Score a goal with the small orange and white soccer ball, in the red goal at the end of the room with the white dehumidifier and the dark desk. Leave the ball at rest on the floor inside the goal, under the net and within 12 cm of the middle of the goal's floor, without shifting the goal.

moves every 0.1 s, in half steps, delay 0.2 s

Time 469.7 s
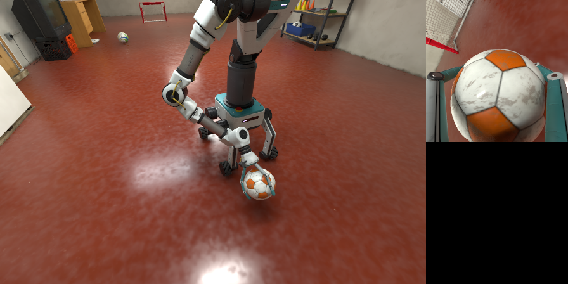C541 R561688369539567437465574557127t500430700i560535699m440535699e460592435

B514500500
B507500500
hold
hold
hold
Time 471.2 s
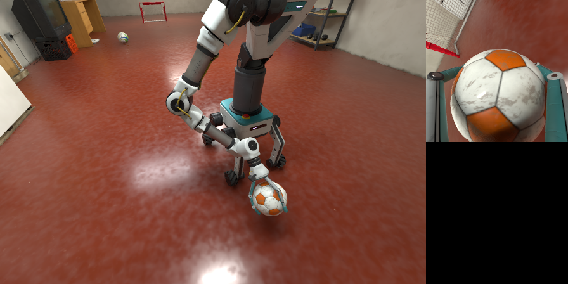C541 R569688349539567436465575557127t500429700i560535699m440535700e468592417

Rt499521501 B550500499
Rt499521501 B555500499
Rt499521501i466484502 B559500499
Rt499521501 B562501499
Rt499521501 B566501499
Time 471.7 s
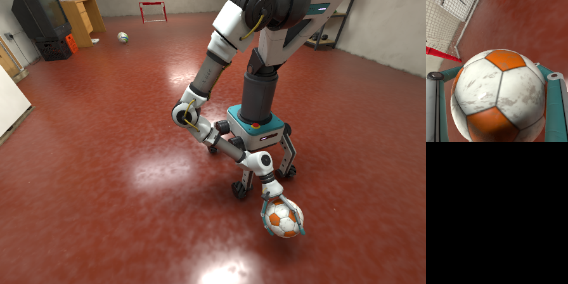C541 R579688325539567436465575557127t500430700i560535699m440535700e478592394

Rt499521501m536484502 B569501499
Rt499521501 B572501499
Rt499521501 B574501499
Rt499520501i465484502 B576500498
Rt499520501 B577500498
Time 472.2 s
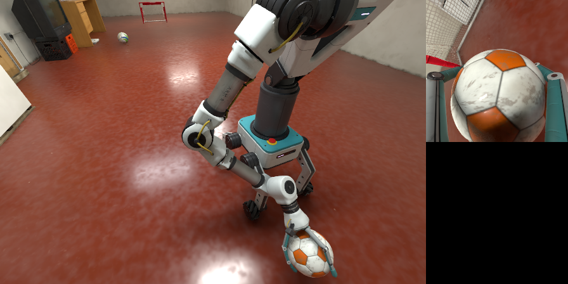C541 R593688292538567436465575557127t500430700i560535699m440535700e492592361

Rt499520501 B578501499
Rt499521501 B578501499
Rt499521501 B578501498
Rt499520501 B578501498
Rt499520501 B577501499
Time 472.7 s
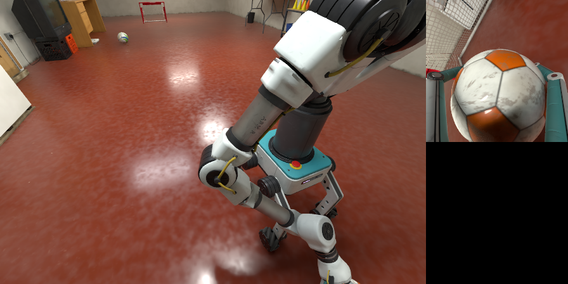C541 R608688256538567436466574557127t500430700i560535699m440535700e508592325

Rt499520501 B576501499
Rt499520501 B574500499
Rt499520501 B572500498
Rt499520501 B569500498
Rt499520501 B566501499
